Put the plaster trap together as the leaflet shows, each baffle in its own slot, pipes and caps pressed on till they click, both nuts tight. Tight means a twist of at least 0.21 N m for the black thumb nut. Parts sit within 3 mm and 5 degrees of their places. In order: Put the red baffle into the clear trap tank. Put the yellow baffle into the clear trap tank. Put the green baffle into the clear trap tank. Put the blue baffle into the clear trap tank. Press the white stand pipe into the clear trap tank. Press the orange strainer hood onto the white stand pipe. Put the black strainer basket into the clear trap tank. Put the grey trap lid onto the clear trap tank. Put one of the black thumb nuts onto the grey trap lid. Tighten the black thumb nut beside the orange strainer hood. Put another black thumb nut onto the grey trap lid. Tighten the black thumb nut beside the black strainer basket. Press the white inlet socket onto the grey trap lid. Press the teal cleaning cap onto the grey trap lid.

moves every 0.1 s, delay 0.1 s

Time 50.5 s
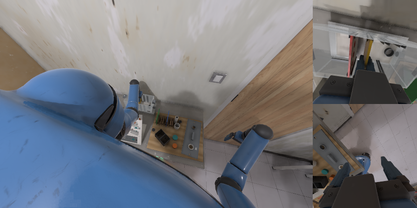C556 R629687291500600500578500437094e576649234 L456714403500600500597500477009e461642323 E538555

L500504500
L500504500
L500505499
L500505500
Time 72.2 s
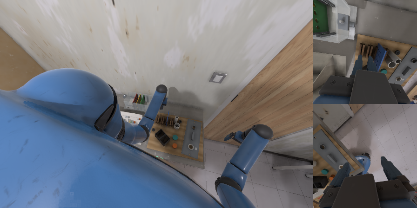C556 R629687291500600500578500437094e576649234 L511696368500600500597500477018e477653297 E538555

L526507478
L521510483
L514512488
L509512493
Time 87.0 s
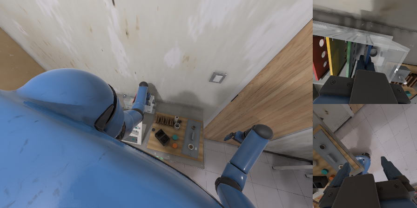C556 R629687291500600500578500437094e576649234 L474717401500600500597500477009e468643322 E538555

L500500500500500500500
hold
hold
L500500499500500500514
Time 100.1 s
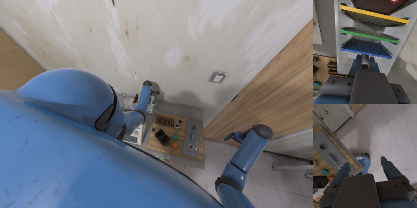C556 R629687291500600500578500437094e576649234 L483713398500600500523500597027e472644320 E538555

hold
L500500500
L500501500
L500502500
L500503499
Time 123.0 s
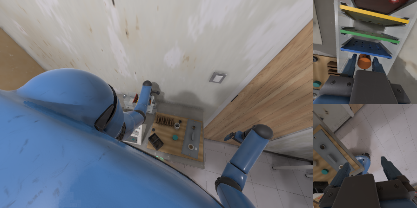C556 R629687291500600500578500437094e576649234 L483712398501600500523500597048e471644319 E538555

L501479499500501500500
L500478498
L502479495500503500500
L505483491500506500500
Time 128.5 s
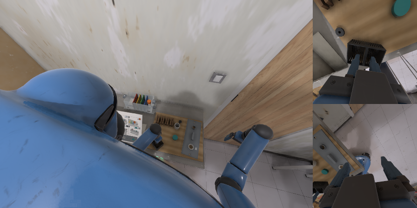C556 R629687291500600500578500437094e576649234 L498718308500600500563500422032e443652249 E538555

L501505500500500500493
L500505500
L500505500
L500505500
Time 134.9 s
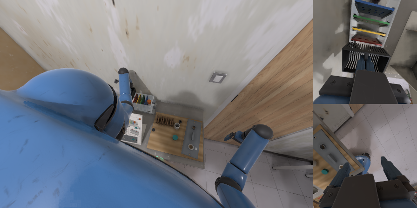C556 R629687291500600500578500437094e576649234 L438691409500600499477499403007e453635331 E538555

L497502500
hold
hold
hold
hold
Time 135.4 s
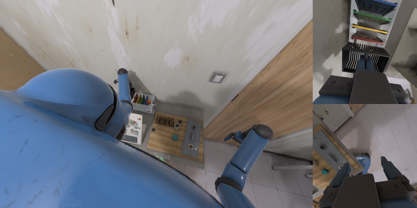C556 R629687291500600500578500437094e576649234 L436692410500600500477500403007e452635331 E538555

hold
L500500499500501500500
L500502499
L500503499
L500504499
L500505499
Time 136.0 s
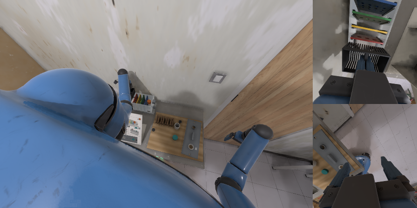C556 R629687291500600500578500437094e576649234 L437693410500600500476500403007e452635331 E538555

L500505499
L500504499
L500504500
L500505500
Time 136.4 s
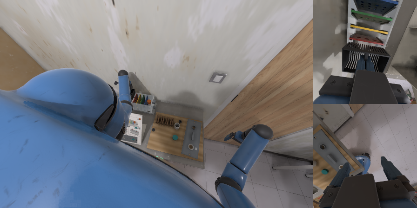C556 R629687291500600500578500437094e576649234 L437696409500600499476499403007e453635331 E538555

L500505500
L500504500
L500504500
L499504500
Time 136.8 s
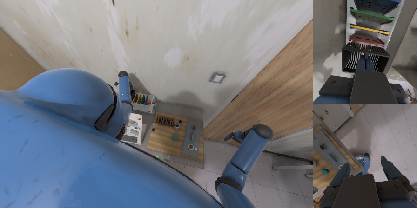C556 R629687291500600500578500437094e576649234 L437698409500600499476499403007e453635331 E538555

L499505500
L500505500
L501505500
L500505499
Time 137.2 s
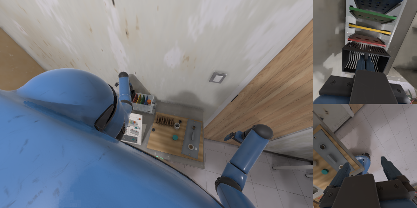C556 R629687291500600500578500437094e576649234 L436701410500600500476499403007e452635331 E538555

L500505499
L500505499
L500504500
L500504500
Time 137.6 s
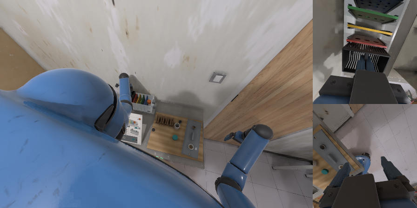C556 R629687291500600500578500437094e576649234 L437703409500600500476499403007e452634332 E538555

L500505500
L499505500
L499504500
L500504500
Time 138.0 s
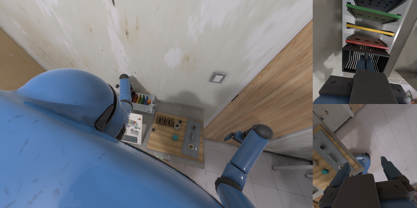C556 R629687291500600500578500437094e576649234 L436706409500600499476499403007e452634332 E538555

L500504500
L500504500
L500504500501501500500
L500505499
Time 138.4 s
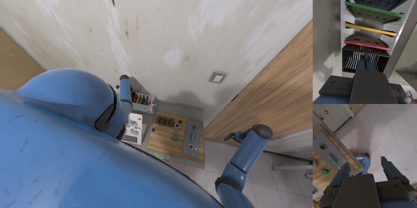C556 R629687291500600500578500437094e576649234 L436708410500600500476499403007e452634333 E538555

L500505499
L500505500
L500505501
L500505500
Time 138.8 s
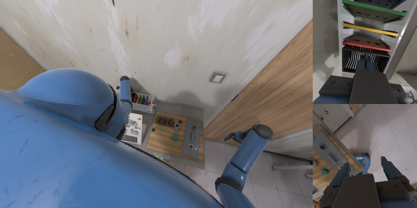C556 R629687291500600500578500437094e576649234 L436710409500600500476500403007e452633333 E538555

L500504500
L500504499
L500504499
hold
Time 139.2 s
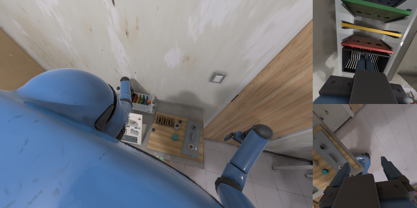C556 R629687291500600500578500437094e576649234 L436712409500600500476500403007e452633333 E538555

L500501500
hold
hold
hold
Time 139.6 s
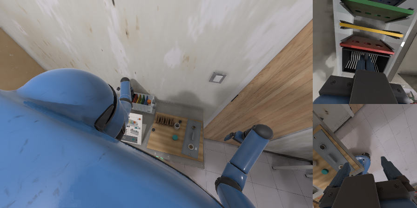C556 R629687291500600500578500437094e576649234 L436713410500600500476500403007e452632334 E538555

hold
hold
L500501500
L500502500
L500500500
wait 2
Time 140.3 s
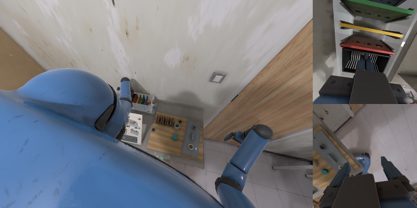C556 R629687291500600500578500437094e576649234 L436713410500600500476500403007e452632334 E538555

hold
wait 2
L500500500500500500515
hold
hold
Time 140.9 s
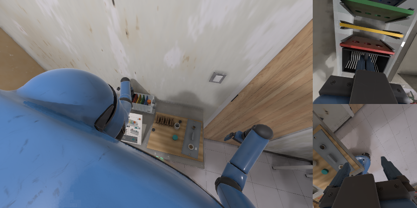C556 R629687291500600500578500437094e576649234 L436713410500600500476500403015e452632334 E538555

hold
hold
L500499499
hold
L500496500
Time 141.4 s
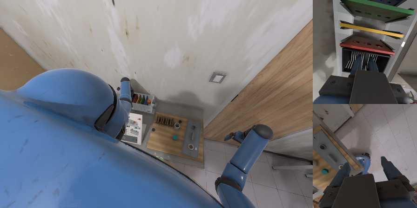C556 R629687291500600500578500437094e576649234 L437713409500600500476500403022e452632334 E538555

L500493500
L500488500
L500482500
L501478500500499500500
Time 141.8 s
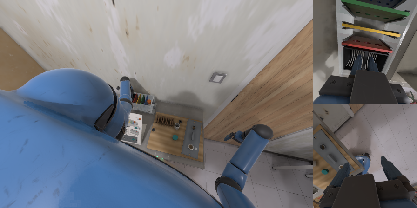C556 R629687291500600500578500437094e576649234 L437710409500600500476500403022e452633333 E538555

L502476498
L507479496500498500500
L514483494500495500505
L524488490499492500500
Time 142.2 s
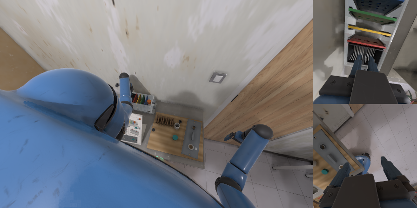C556 R629687291500600500578500437094e576649234 L438701409500600500478500403022e453636330 E538555

L534493486499490500503
L539496483500488500500
L542498482500487500500
L543499482500487500500
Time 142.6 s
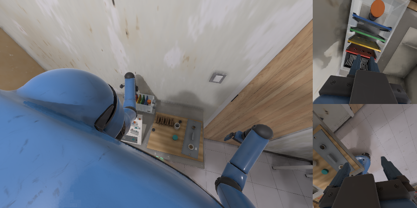C556 R629687291500600500578500437094e576649234 L452697403499600500493500400027e460642323 E538555

L543499481500486500503
L544499481499486499500
L544499482499486499504
L543499481500487500500
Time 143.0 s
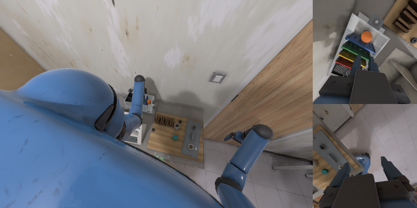C556 R629687291500600500578500437094e576649234 L471696395499600500514500401025e467647315 E538555

L543500480500487500506
L542500479500487499500
L540501477500487499500
L539503475500487499500
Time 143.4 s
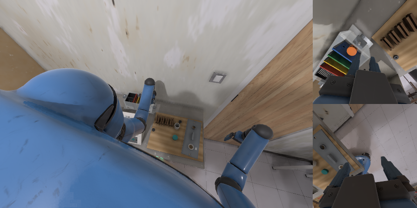C556 R629687291500600500578500437094e576649234 L490696386499600500534500406031e473650308 E538555

L539505474499488500500
L538506472499489500500
L537506472500489499503
L537507471500488499500
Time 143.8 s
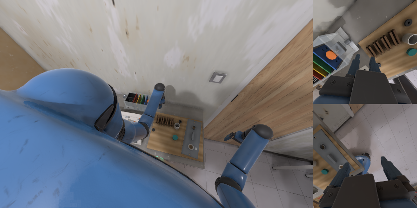C556 R629687291500600500578500437094e576649234 L508698374499600500551500414031e477652301 E538555

L538506472500488500504
L538506472500489500500
L538506471500489499500
L538506472499488499500
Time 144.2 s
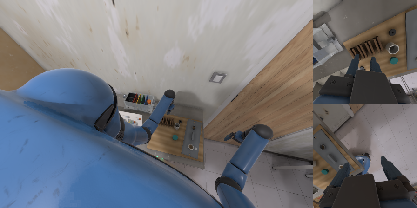C556 R629687291500600500578500437094e576649234 L525701361499600500566501425035e481654295 E538555

L538506472499488499500
L538507472500489499500
L538507472500489500503
L537507473500489500500
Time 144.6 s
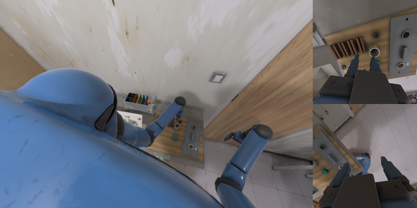C556 R629687291500600500578500437094e576649234 L541704348499600500578500438035e485653292 E538555

L536508473500490499504
L535510474500491499500
L534511475499491500500
L533511476500492499500
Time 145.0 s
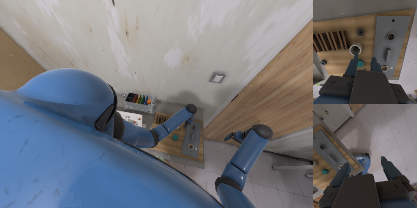C556 R629687291500600500578500437094e576649234 L558708336499600500587501451039e492652291 E538555

L532512476500492499500
L529512477500493499500
L525512480500494499504
L519512485500495500500
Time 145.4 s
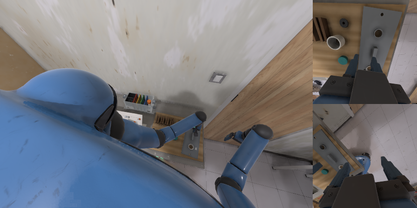C556 R629687291500600500578500437094e576649234 L572714325500600500593500462039e501649290 E538555

L514511490
L508509494499499499500
L504507496499499499497
L502504498
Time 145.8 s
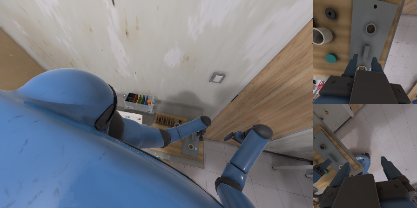C556 R629687291500600500578500437094e576649234 L578719320500600500594500467043e506646289 E538555

L501502499
L500500499500500500507
L500500499
hold
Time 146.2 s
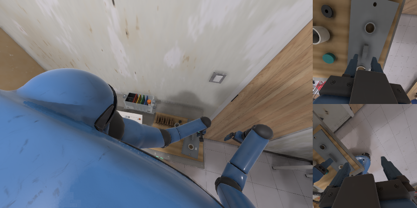C556 R629687291500600500578500437094e576649234 L579720319500600499595500467040e507646289 E538555

hold
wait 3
L500500500
L500501500
L500503500
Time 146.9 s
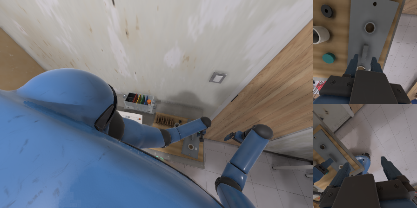C556 R629687291500600500578500437094e576649234 L579720319500600499594500467040e507646289 E538555

L500505500
L500505500500501500503
L499505499
L499505499
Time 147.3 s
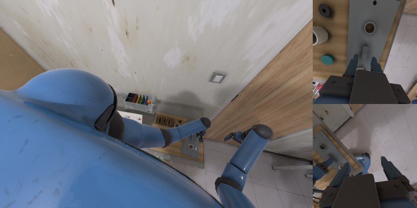C556 R629687291500600500578500437094e576649234 L579723319500600499594500466040e508645290 E538555

L500505500
L500505500501500500497
L499506499500500500493
L499506499
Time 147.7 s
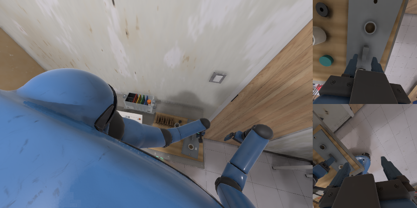C556 R629687291500600500578500437094e576649234 L579725319499600500594501466043e508645290 E538555

L500505500
L500505500
L500504500500500500497
L500505500
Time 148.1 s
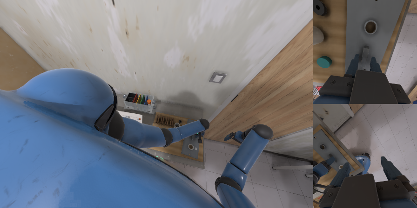C556 R629687291500600500578500437094e576649234 L579728319499600499594500466033e509644290 E538555

L500505500
L500505500
L500505500
L500505500501500499497
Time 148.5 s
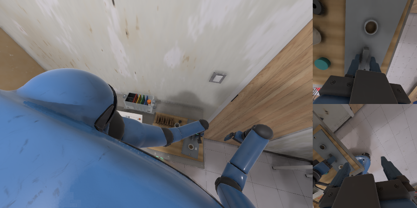C556 R629687291500600500578500437094e576649234 L579730319499600499594500466033e510644291 E538555

L499506500
L499506500500500500500
L500505500
L500503500
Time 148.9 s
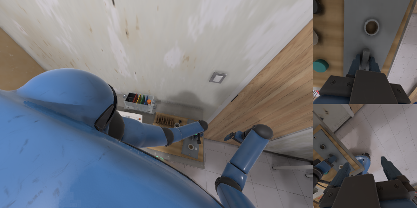C556 R629687291500600500578500437094e576649234 L579733319500600500594500466030e511643291 E538555

L500502500
hold
hold
L500499500500500500470
hold
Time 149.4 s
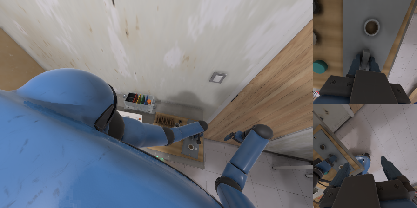C556 R629687291500600500578500437094e576649234 L579733319500600500594500466030e511643291 E538555

hold
hold
hold
hold
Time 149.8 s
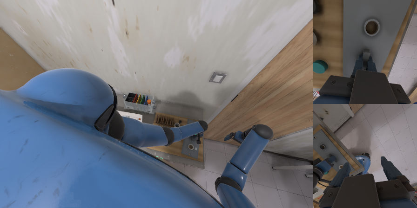C556 R629687291500600500578500437094e576649234 L579733319500600500594500466016e511643291 E538555

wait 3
L500499499
L500497499
L500494500
L500488500
L499484500
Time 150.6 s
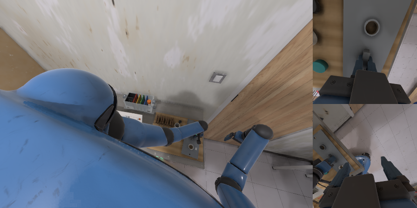C556 R629687291500600500578500437094e576649234 L579732319500600500594500466016e511643291 E538555

L499481500
L500479500
L500480500
L500480500
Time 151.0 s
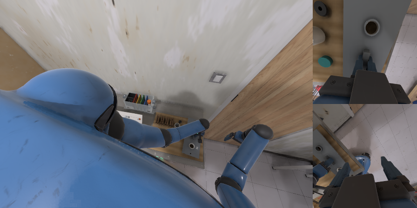C556 R629687291500600500578500437094e576649234 L579724319500600500594500466016e507646289 E538555

L499481502500502500500
L498483504500504500500
L495485507500507500500
L493487509500509500500
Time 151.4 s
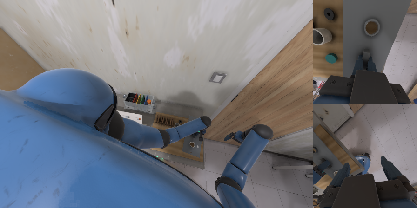C556 R629687291500600500578500437094e576649234 L578717320500600500593500463016e506646289 E538555

L492489511500511500500
L492489512500512500500
L491490513500513500500
L490490513500513500500
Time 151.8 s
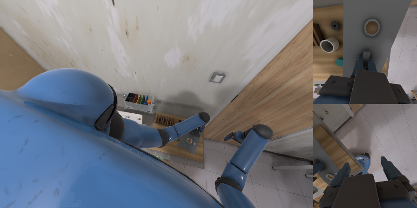C556 R629687291500600500578500437094e576649234 L575712325500600499586500448016e503647290 E538555

L490490513500513500500
L491491512500513500500
L491491513500513500500
L491490513501513500500
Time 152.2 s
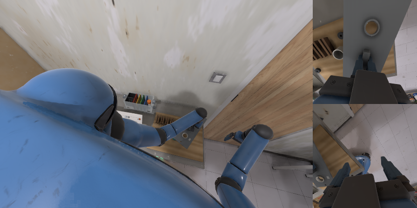C556 R629687291500600500578500437094e576649234 L571708331500600499573499432016e501648292 E538555

L490489513501512500500
L490490513500512501500
L490490515500513500500
L490491517500513500500
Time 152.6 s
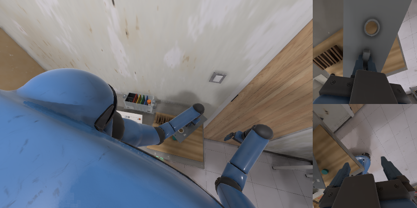C556 R629687291500600500578500437094e576649234 L566704338499600500555500417016e499648294 E538555

L489492518500513500500
L489492518500513500500
L488492518500512500500
L487492519500512500500
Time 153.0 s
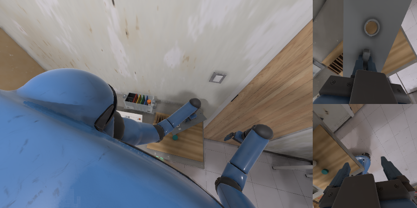C556 R629687291500600500578500437094e576649234 L562702345500600499539500408016e498648297 E538555

L488493519500513500500
L488493519501513500500
L488493519501512500500
L488492518500513500500
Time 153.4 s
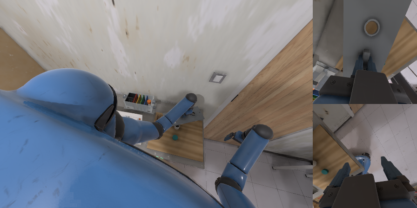C556 R629687291500600500578500437094e576649234 L557699354500600500520500402016e497647301 E538555

L488492519500513500500
L487493519500512500500
L487493519500512500500
L486492519500511500500
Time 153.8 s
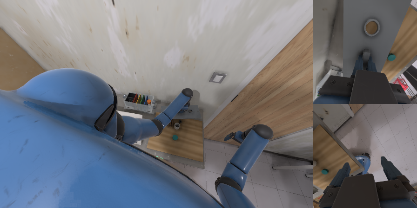C556 R629687291500600500578500437094e576649234 L552696362500600499499499400016e496646305 E538555

L483493519501509500500
L480495519501508500500
L477496521500506500500
L476496522500504501500
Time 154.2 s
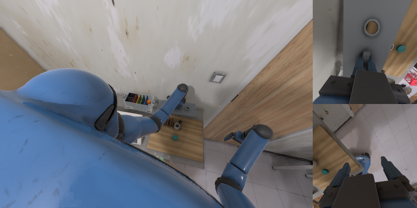C556 R629687291500600500578500437094e576649234 L543694372500600500482500402016e493644310 E538555

L474497522
L473497521500502500500
L472497519
L471497517501501500500
